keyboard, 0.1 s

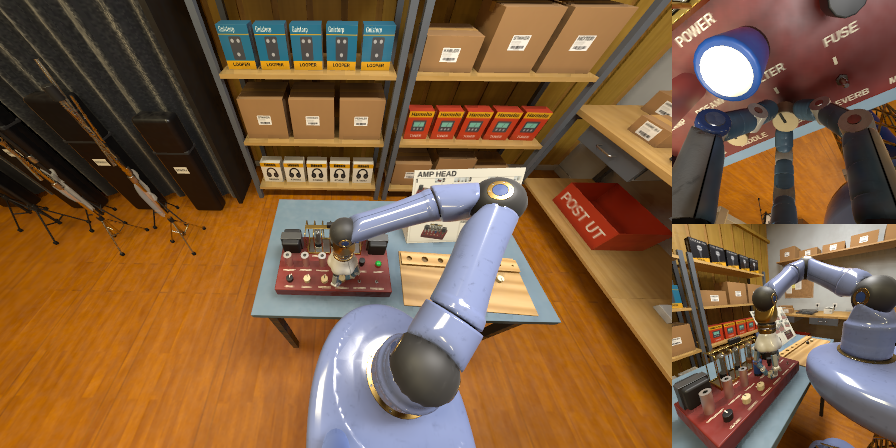R 20 707 325, 0 100 -2, 50 -1 -87, 18, tips 0 -15 146, 15 9 146, -17 10 146. Base. Head 0 52. Camera 795, 0 79 61, 100 0 0

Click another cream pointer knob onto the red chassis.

> f2 x15
